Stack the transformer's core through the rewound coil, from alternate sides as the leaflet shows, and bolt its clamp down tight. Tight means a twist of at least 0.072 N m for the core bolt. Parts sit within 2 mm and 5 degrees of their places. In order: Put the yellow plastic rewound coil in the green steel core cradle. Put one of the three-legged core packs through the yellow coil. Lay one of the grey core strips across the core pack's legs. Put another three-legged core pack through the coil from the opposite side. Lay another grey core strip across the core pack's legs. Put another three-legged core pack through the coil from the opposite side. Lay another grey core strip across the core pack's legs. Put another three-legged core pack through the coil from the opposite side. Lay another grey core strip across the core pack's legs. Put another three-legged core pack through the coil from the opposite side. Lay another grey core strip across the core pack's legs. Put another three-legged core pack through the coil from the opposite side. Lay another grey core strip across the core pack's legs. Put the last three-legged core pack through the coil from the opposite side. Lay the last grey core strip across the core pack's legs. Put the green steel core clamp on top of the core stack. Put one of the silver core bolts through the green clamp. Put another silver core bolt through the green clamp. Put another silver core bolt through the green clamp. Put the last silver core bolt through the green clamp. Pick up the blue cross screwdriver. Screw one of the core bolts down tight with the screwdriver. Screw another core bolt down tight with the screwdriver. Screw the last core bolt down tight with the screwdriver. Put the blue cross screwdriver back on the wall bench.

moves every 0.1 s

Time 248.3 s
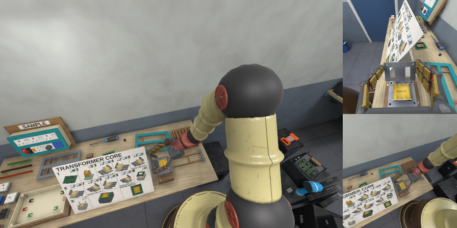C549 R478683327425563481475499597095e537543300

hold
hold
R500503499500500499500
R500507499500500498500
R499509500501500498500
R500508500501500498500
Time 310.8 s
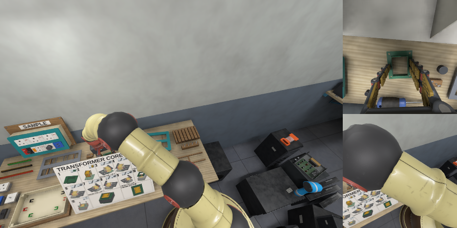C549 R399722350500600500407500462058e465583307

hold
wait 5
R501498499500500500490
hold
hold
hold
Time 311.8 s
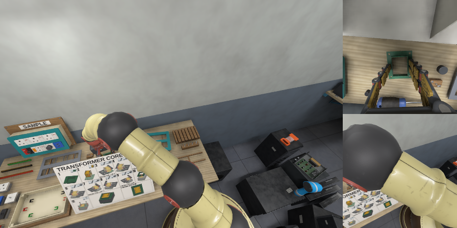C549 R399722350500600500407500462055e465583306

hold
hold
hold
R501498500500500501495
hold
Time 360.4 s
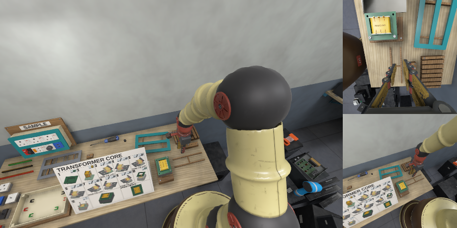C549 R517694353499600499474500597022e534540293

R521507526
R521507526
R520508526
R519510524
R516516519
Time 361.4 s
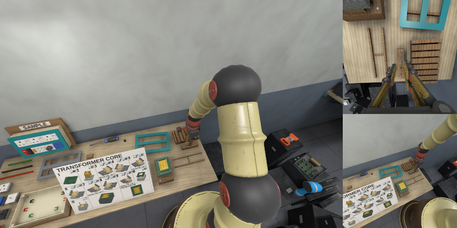C549 R531709371500600499474501597022e538552314

R503505501
R502503500
hold
hold
hold
hold
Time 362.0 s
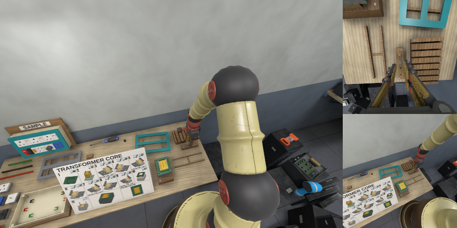C549 R531711372500600500474500597022e538554316

R500502500501500500496
R500506500
R500507499
R500505499500500500506
R500503499
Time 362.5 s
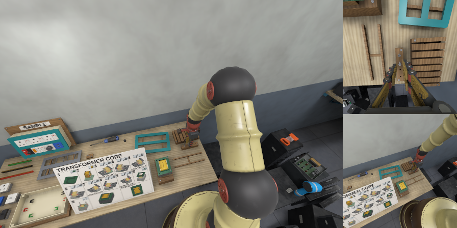C549 R531714372500600501474499597017e537555318

R500502499
hold
hold
R501499499
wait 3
R500499499500500500494
hold
hold
R500498500500500500504
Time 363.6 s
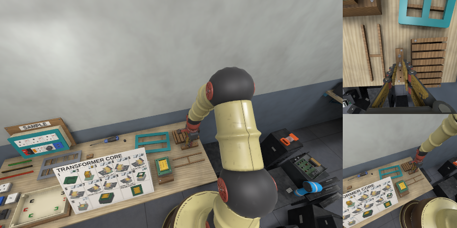C549 R531715372500600500474500597017e537556319

hold
R501498499500500500514
hold
hold
hold
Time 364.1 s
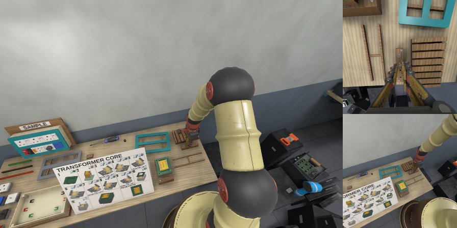C549 R531715372500600500474500597012e537556318

R500499500500500500503
hold
hold
R501498499500500501491
hold
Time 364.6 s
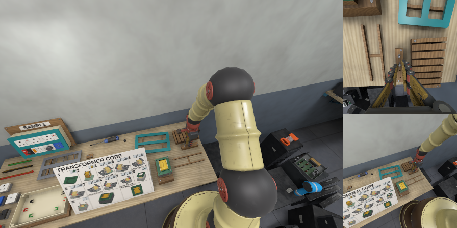C549 R531715372499600500474500597012e537556319

hold
R500499499
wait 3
R501498499500500500495
hold
hold
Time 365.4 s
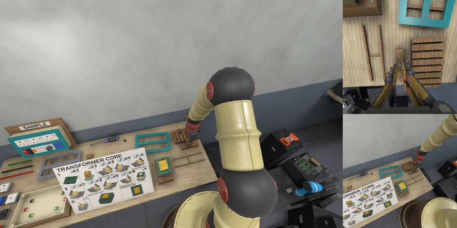C549 R531715372499600500474500597012e537556319

hold
hold
hold
R500499499500500500497
hold
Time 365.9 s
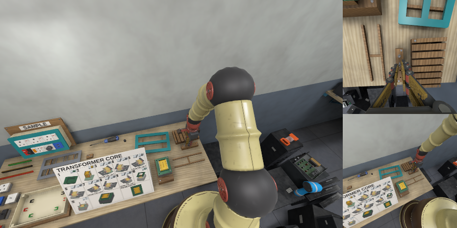C549 R531715372500600500474500597008e537556319

hold
hold
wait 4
R501494499
R501488498
R501485499
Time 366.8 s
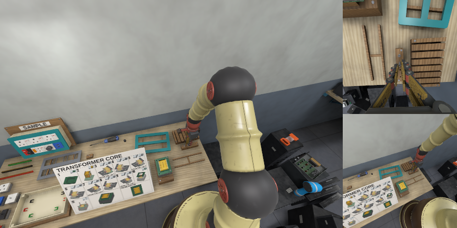C549 R531713372500600500474500597007e537555317

R501486499
R501487500
R500487500
R498480498
R496472496500499500500
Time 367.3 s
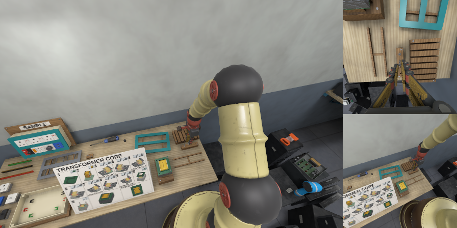C549 R531706372500600500475500597007e538551312

R492470493500497500500
R489473489500495500500
R484478486500493500500
R481482483500491500500
R479484481499490500500
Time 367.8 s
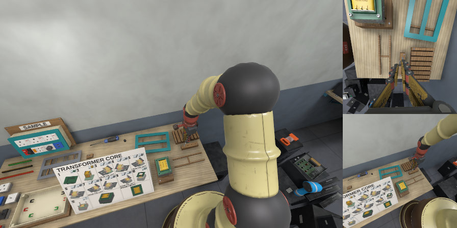C549 R524694367500600501465499594007e536543301

R479485480499490500500
R479485481500490500500
R479484480500490501500
R479484481499489501500
R479485481499490501500
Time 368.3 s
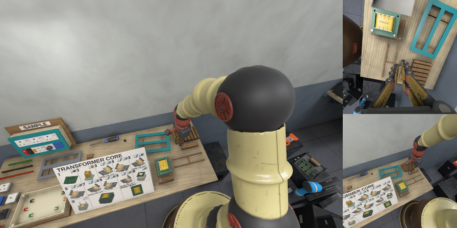C549 R513686357500600501448499585007e533539290

R477489483500493500500
R476493484500496500500
R475497485
R475498486
R474498485e490499501
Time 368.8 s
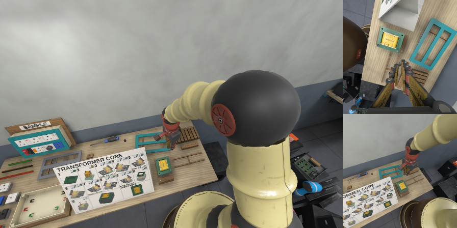C549 R500684349501600501442500581007e530537285

R473498484
R473498484
R473499485
R474501487
R476504489
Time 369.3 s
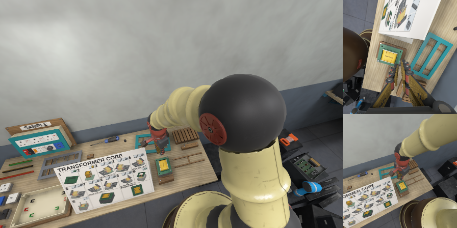C549 R485685342501600501442500582007e525538283

R485509493
R493512497
R499512498
R500508499
R500504498500500501500
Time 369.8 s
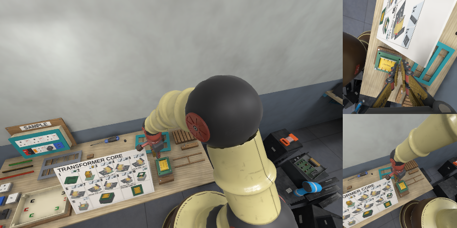C549 R481690339501600500442500582007e521540286

R500502499
hold
hold
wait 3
R502498499
hold
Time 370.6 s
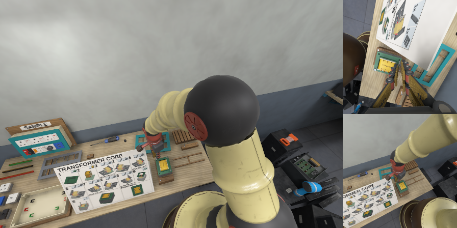C549 R480691339500600501442500582007e520540287

hold
hold
hold
R501499498
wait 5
R500500499
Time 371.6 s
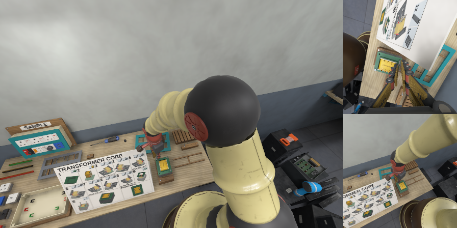C549 R481691339500600501442500582007e520540287

R500501498
R501501498
R501501499
R501501499
R501502499
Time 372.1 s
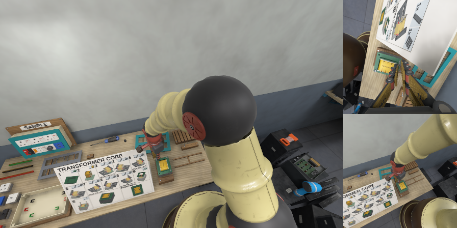C549 R480693339500600500442500582007e520541287

R501502499
R501502500
R501500500
hold
hold
R501500499
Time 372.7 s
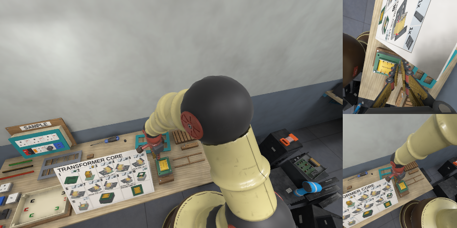C549 R480694339500600500442500582007e519541288

R501502499
R502503500
R502503500
R502503499
R501502499
